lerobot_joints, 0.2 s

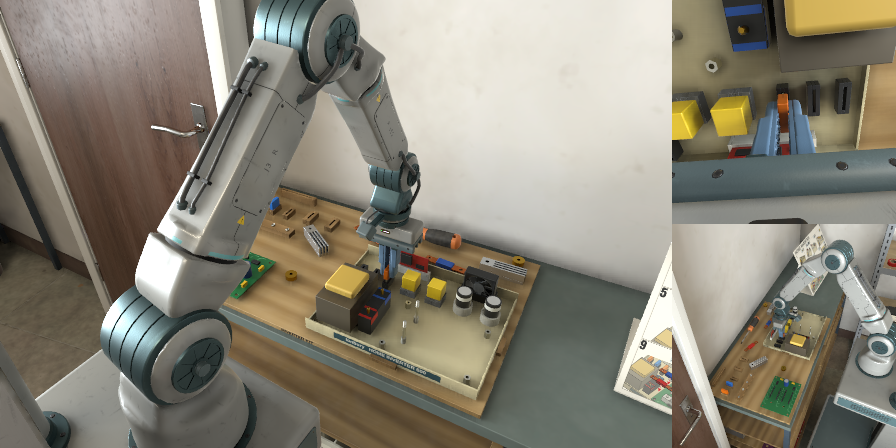R joints 8 36 4 112 -5 32 -3, 529 -36 51, -1 0 -100, -6 100 0, 8. Torso joints 556. Base. Camera -158 -390 702, 67 47 -57, 56 -83 -2
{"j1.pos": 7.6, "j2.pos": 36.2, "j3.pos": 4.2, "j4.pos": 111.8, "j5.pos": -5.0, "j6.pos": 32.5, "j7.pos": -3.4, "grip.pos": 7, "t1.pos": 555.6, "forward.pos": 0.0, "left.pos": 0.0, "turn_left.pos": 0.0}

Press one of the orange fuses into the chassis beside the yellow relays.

{"j1.pos": 7.4, "j2.pos": 37.6, "j3.pos": 4.0, "j4.pos": 111.7, "j5.pos": -5.2, "j6.pos": 31.3, "j7.pos": -3.3, "grip.pos": 0, "t1.pos": 555.4, "forward.pos": 0.0, "left.pos": 0.0, "turn_left.pos": 0.0}
